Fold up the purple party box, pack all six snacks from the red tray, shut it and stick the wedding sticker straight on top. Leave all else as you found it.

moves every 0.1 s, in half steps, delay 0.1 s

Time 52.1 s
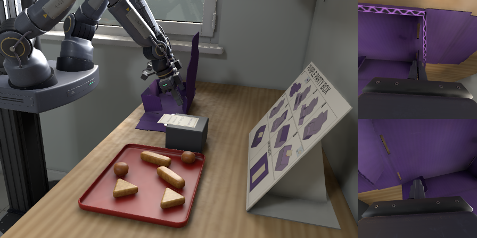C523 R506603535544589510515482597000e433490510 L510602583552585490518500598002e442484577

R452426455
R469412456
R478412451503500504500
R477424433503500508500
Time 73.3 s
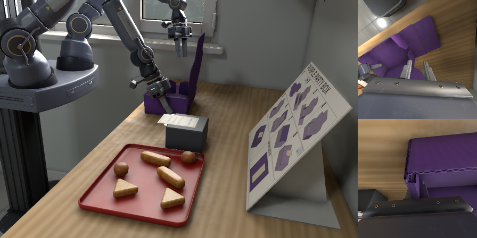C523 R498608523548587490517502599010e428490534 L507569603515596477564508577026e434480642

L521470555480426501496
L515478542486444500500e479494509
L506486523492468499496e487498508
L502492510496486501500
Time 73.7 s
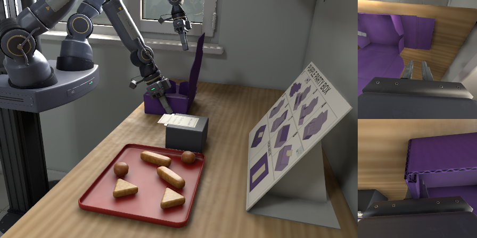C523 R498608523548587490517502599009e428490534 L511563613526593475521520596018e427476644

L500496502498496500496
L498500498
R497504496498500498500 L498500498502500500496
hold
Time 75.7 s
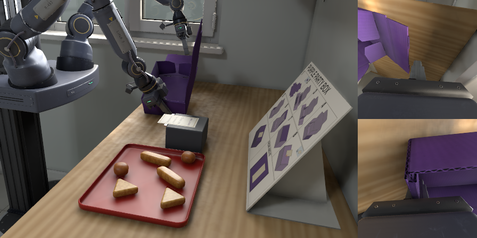C523 R498608521555579526516460590009e432492492 L513571617525592470518526595000e429480648

R498504498496500499500 L492522477492500501500
R498504498492500499500 L492494477492500501500
R498504498488500500500 L494482477494500501500
R498504498484500501500 L494486473494500501500
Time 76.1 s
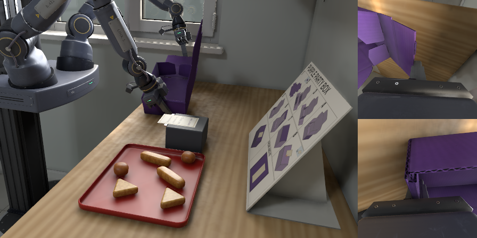C523 R498608521555581523516464592009e432491495 L512575612525590464517532593000e432482649

R498506500480500501500 L493492467492500501500
R496506501478500504500 L491500467492500503514
R498506500478500504500 L490508463490502504511
R498506502476498504500 L489514459490502502530
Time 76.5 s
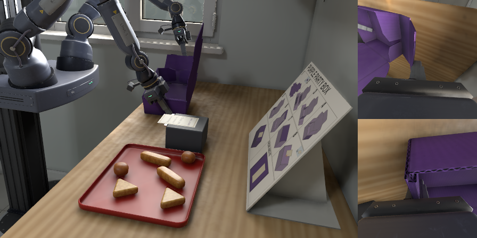C523 R498607522552585510517478596009e432488509 L511574606523589460517537591000e432482649

R498506502474498504500 L489520459490500502500
R498506502474500504500 L489526459490500502530
R498506502478500504500 L491530459490500502500
R498506502482498503500 L491526459490500502532
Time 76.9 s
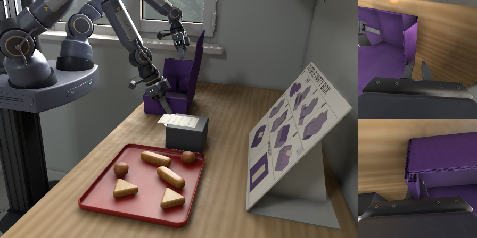C523 R498607522549587495517496598009e430489527 L509579598522586453517544588030e435485649

L490510453
R498506500496500499500 L488494451500500498515
L488496451506500497500
L492506461510500498507
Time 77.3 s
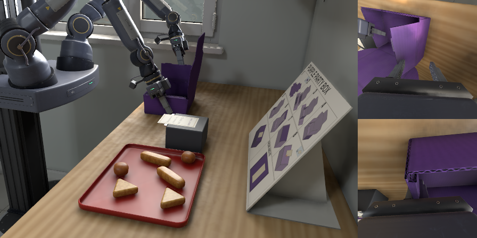C523 R498607523549587490517502599009e428490534 L507581588522584451517546587066e438486648

L493518469514500498500
L494524473516500497500
L493530479520500497500
L493532485520500497500
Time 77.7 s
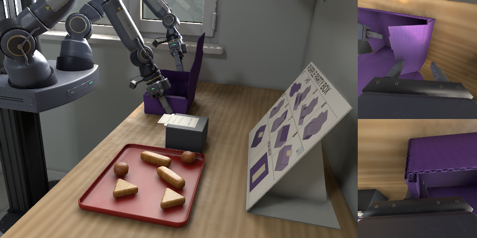C523 R498607523549587490517502598009e428490534 L506585582524588460517537591073e441484639

L494532491520500497500
L496532499522500496503
L498530502522500496500
L499526504522502496496
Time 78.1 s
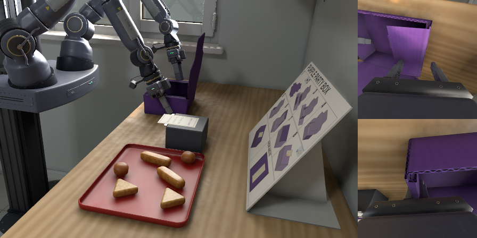C523 R498607523549587490517502598009e428490534 L506592580526593473518523596074e445482628

L499524506522502496496
L499524506522500496500
L499526504520500497500
L499526504519500495496
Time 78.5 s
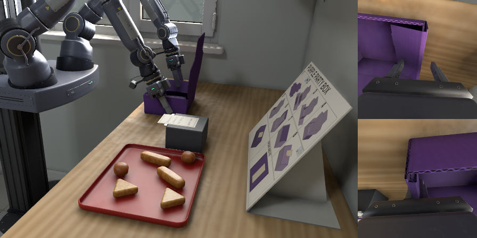C523 R498607523549587490517502598009e428490534 L506598581528595487519508598069e447481616

L502526502513500490500
L504526497503500483500
L506526497497500482500
L506524497497500482496
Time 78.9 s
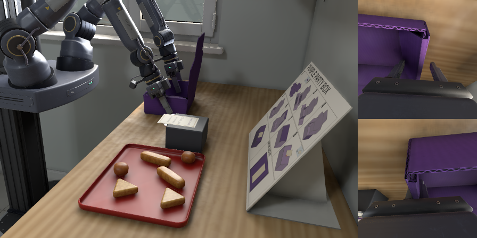C523 R498607523549587490517502598009e428490534 L507603581537593493519500598069e448482603

L508526497497500482500
L507522495497500482496
L504520497498500488500e498524427
L502516500501500494496e503522455
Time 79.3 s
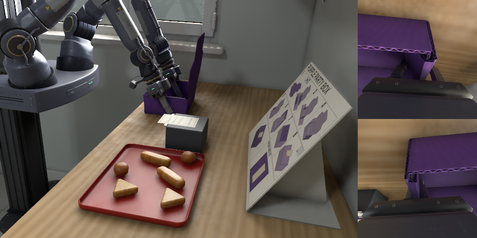C523 R498607523549587490517502598009e428490534 L508608581548587490519501598061e448485588

L500518502e506518477
L501514504500498498496e505514483
L501504506e500506490
L503492508499500496496e498498498
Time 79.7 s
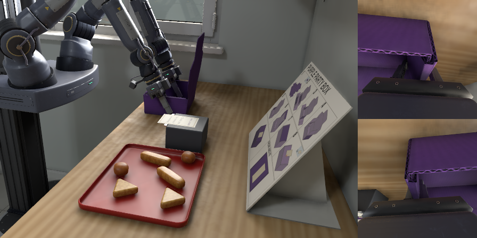C523 R498607523549587490517502598009e428490534 L508609581548587491519500598053e448486585

L504490510e498496500
L502492510499500496496e500498500
L499496506e499500496
L499498504500498500496e499502496
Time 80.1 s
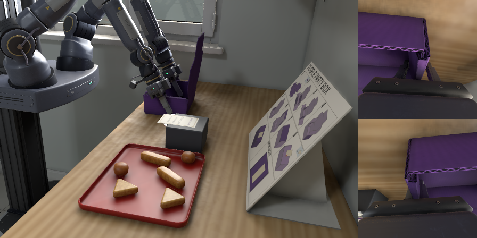C523 R498607523549587490517502599009e428490534 L509607582549587490519500598046e448485586

Le500502498
L501498504502500500496
hold
L501498504500500500496
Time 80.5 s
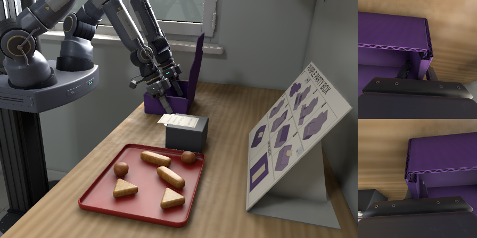C523 R498607523549587490517502599009e428490534 L509607582549587490519500598039e447485586

hold
L499498506502498500496
hold
L499498506502500500496
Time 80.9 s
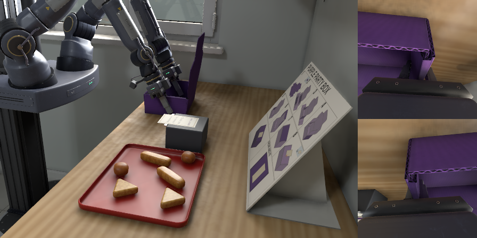C523 R498607523549587490517502599009e428490535 L509607582549587490519501598033e447485586

hold
L499498506502498500496
hold
L501500506502498500496
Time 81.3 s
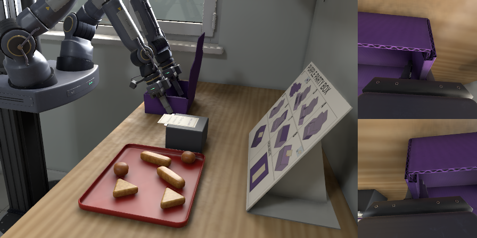C523 R498607524549587490517502599009e428490535 L509607581549587490519501598027e447485586

hold
L501500508502498500496
hold
L499500508502500500496
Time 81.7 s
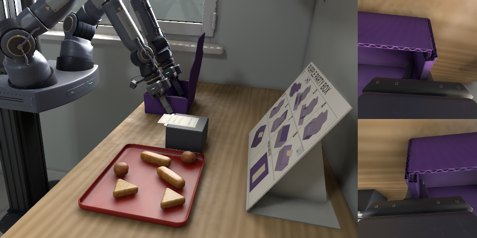C523 R498607524549587490517501599009e428490535 L509607581549587489519501598021e447485586

hold
L499500506504498499496
hold
L500500502502500500496
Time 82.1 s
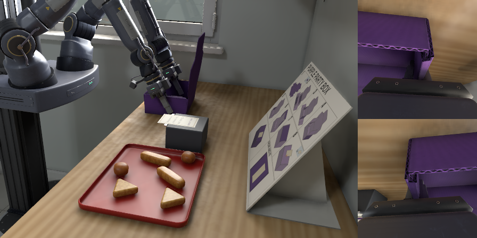C523 R498607524549587490517501599009e428490535 L509607582549587490519501598016e447485586

hold
L500500502504500499496
hold
L498500500502500500497
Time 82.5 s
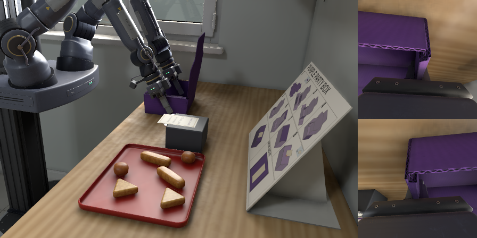C523 R498607524549587490517502599009e428490535 L509607582549587490519501598011e447485586

hold
hold
hold
L498512500500500500497
L500524502
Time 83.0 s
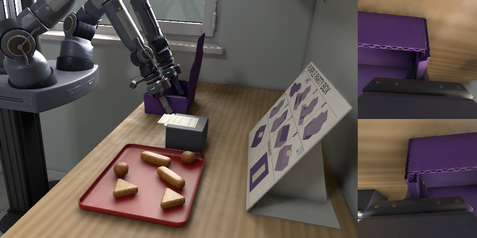C523 R498607523549587490517502599009e428490535 L509607582549587490519500598009e447485585

L501534504
L501540504500500502506
L499540504
L501536504500500500514
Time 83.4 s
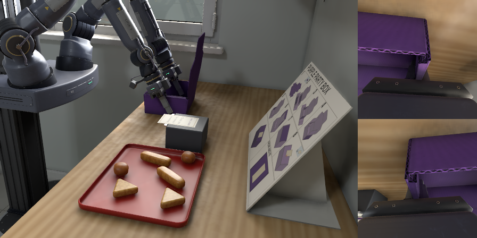C523 R498607523549587490517501599009e429490534 L509608582549587490519500598010e448486585

L501536504500500500507
hold
L503530504499500496496
hold
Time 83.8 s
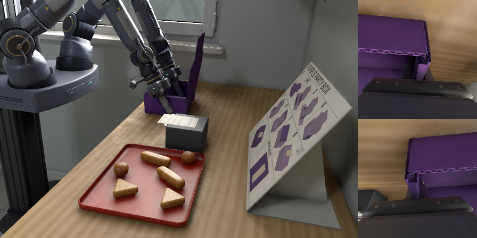C523 R498607523549587490517501599009e429490534 L509609583547588491519500598024e449486587

L504530501497500494496
L504530501497500494496
hold
L504526501
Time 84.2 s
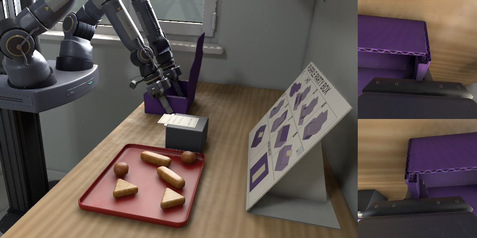C523 R498607523549587490517501599009e429490534 L508609583546588491519500598020e449486588

L504510501
L504496501497500492496
L504494501
L504496501499500494497
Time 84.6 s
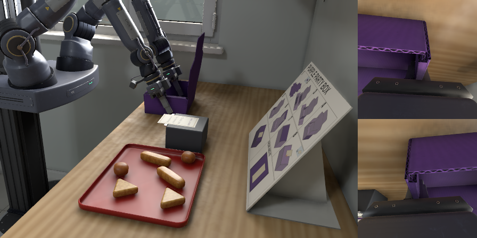C523 R498607523549587490517502599009e428490535 L509609583546588491518500598012e448485588

hold
L502498502499500496497
hold
R494504491 L500498500
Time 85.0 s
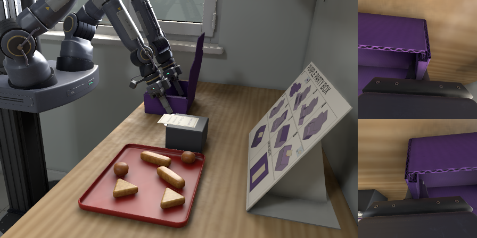C523 R498607523549587490517502599009e428490535 L509608582547588490519500598009e448485587

R482496479 L492492487499502496500
R470488464498502500500 L481484471
R460488452498504500500 L471484458500502498500
R455496447 L466494453500504498500
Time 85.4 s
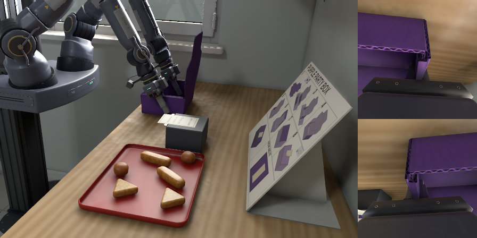C523 R494606519549586490518501598009e427488534 L506607578548587490520501598009e446484584

R455510450496504503500 L469506456
R461516458496504503521 L474512464500504498521
R476512476 L485508482
hold
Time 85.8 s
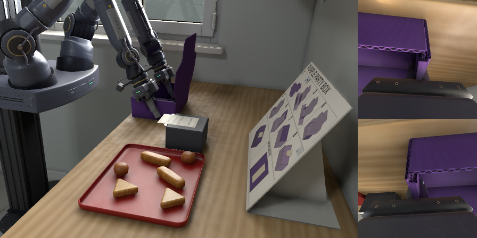C523 R487607511549586488521502598009e426487532 L500608569548587488523500597009e441485574

R495504495
hold
hold
hold
hold
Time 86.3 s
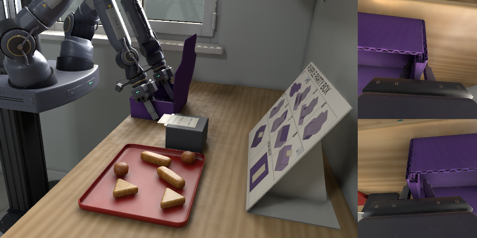C523 R486608510548587487521503598030e426487532 L500608569548587488523501597030e440485573

R496498499500500500505 L498498498
R490478500500500502500 L492476499503500504500
R483452505503500506515 L484448501503500508500
R471418511504500512500 L473414506502500514500
R465396512505500515505e423424411 L471398519503500520514
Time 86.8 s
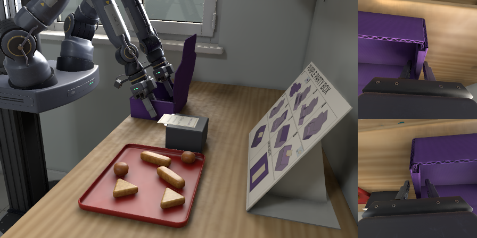C523 R484603510546588487522503598045e422482528 L499603569546588489523500597030e438480579

R469408509502500514500e432442420 L489420555509500529500e494470663
R480434503502502510500e452466443 L508454584510502539520e518504633
R492466503501502506500e477486471 L515484579506502536500e526518583
Re494496489 L513500555502502524500e523518545
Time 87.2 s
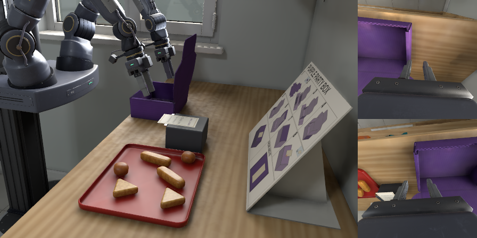C523 R478585512537592489522503598050e408469513 L496587580527596494523499597034e436472610

L504504526e515512516
Le507504503
R496498499 L498498500
hold
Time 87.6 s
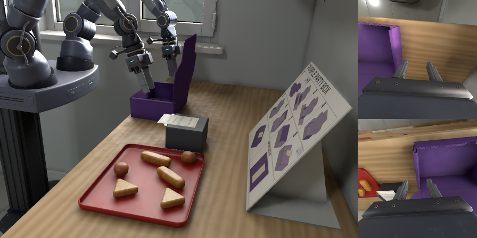C523 R478583512536593489522503597050e407469512 L498587587516599495524501597050e438474616

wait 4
R498500498
hold
hold
R498498498
hold
B500500501
B500496510
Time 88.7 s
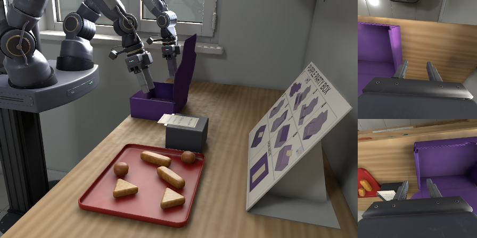C523 R478583512536593489522503597050e407469512 L498587587517598495524501597050e438474616

B499490527
B499483545
B499479556
B499477561
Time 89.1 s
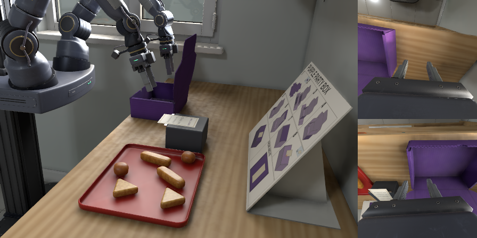C523 R481583518537593493513503599050e410469511 L494587595517598497514501599050e433474618

B498479557
B499482549
B499487535
B500494516
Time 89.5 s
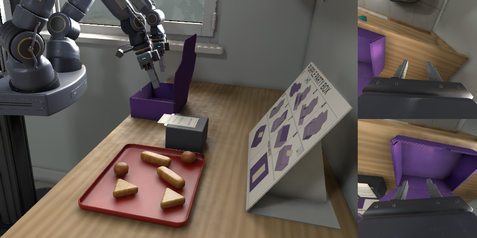C523 R484583529538593499497503600050e415469511 L484587607517598499498501600050e421474620

hold
hold
hold
hold
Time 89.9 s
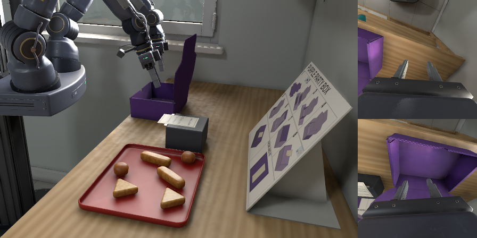C523 R485583530538593499495503600050e416469511 L484587608517598500497501600050e419474620

hold
hold
R494502475500504502500
R489504445500508502505
R483508408503514504500
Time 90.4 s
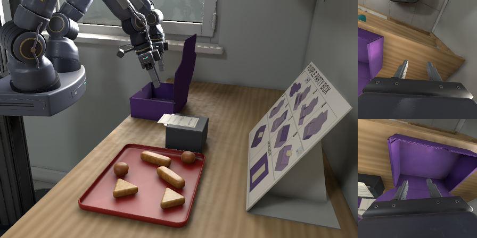C523 R484583528537593499496503600050e416468510 L484587608517598500497501600050e419474620

R479512384503516506503
R477514372503518508500
R477512372503520508500
R475512370503520508500
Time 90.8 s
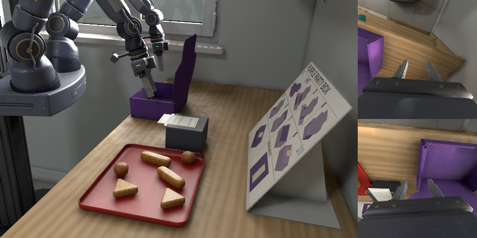C523 R481586506533594497507501600055e416467497 L484587608517598500497501600050e419474620

R473514371501518508503
R473514373501518508500
R476512378501518506505
R476510376501520506500
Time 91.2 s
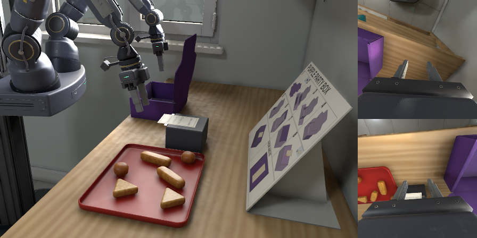C523 R476589478527596494521500598053e414469480 L484587608517598500497501600050e419474620

R475508372501520508506
R475510370503520508500
R477514372503518506500
R480514376501518506500
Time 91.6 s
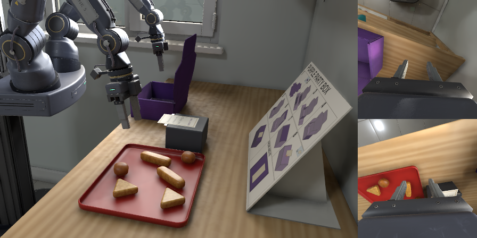C523 R471591451521597493535499594059e412472468 L484587608517598500497501600050e419474620

R482510389501516506500
R485506421501512504500
R488504451501508504505
R495500481
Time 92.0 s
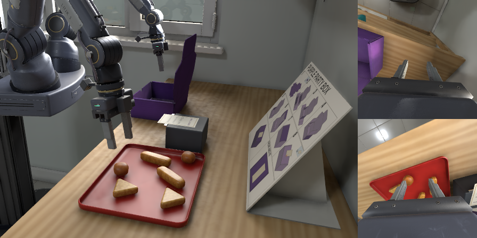C523 R467594427516598492546500589059e413477458 L484587607517598500497501600050e419474620

hold
R498498500
R498498500500500498497
hold
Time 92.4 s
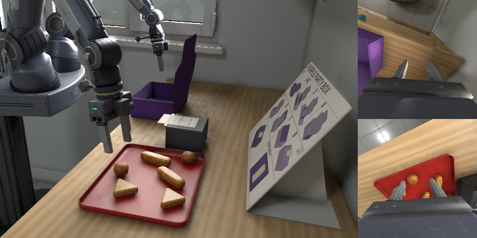C523 R467594425515599492547500588064e414478457 L484587608517598500497501600050e419474620

R498498502
R498498502500500500507
hold
hold
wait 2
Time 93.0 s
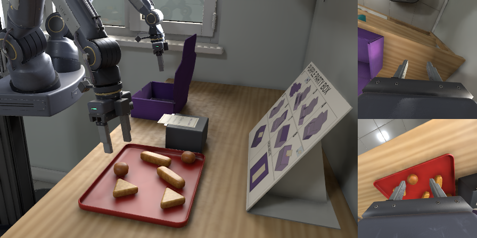C523 R467594425516598492547500588064e414478457 L484587608517598500497501600050e419474620

R498498502
hold
R498498502
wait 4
R499504492
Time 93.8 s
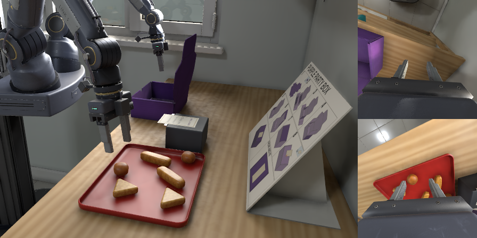C523 R467594425516598492547500588061e414478457 L484587608517598500497501600050e419474620

R499512482498502500500
R501524471
R505536467
R508546474
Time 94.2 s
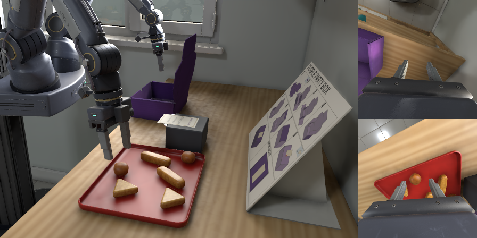C523 R467598420515598491548500588061e416480456 L484587608517598500497501600050e419474620

R506550487
R504540497
R500526500
hold
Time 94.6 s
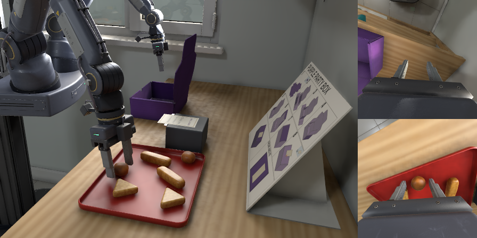C523 R469608418515598491548500588061e421488451 L484587607517598500497501600050e419474620

R498502500
hold
R498498502500500500497
hold
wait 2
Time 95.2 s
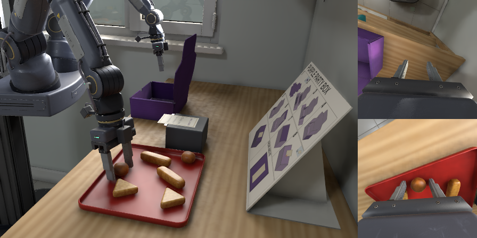C523 R469609418515598491548500588061e422489450 L484587608517598500497501600050e419474620

R498498500500500500497
hold
R498498500500500500497
hold
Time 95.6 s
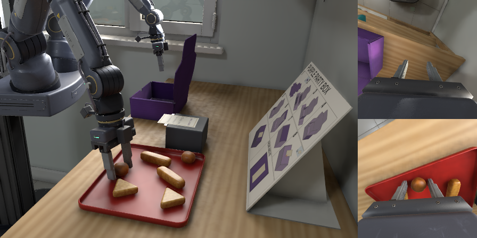C523 R469609417515598491548500588052e422489450 L484587608517598500497501600050e419474620

R498498500500500500497
hold
R498498502500500500497
hold
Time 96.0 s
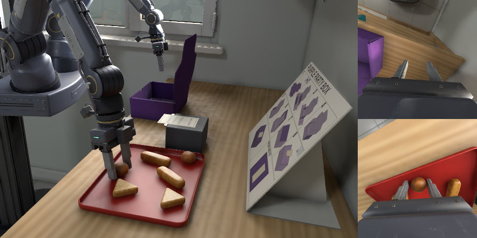C523 R469609417515598492548500588046e422489450 L484587608517598500497501600050e419474620

R498498502500500500497
hold
R498498500500500500497
hold
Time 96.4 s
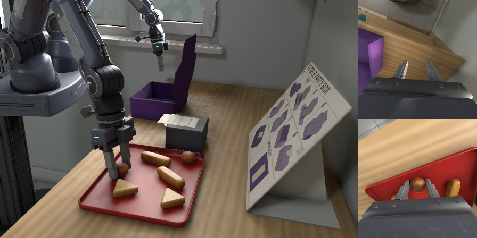C523 R469609418515599492548500588040e422489450 L484587608517598500497501600050e419474620

R498498500500500498497
hold
R498498500500500500497
hold
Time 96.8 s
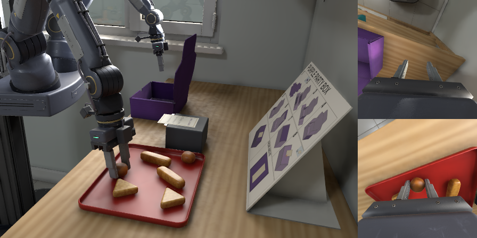C523 R469609417516598492548500588038e422489450 L484587608517598500497501600050e419474620

R498498502
hold
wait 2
R498468500
R499436506
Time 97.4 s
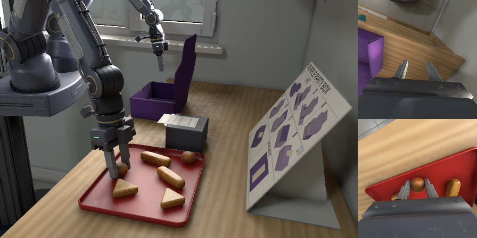C523 R469609417515598492548500588038e422489450 L484587608517598500497501600050e419474620

R502418536500498500500
R506418572500496500500
R511442606500494500500
R513470630500492500500
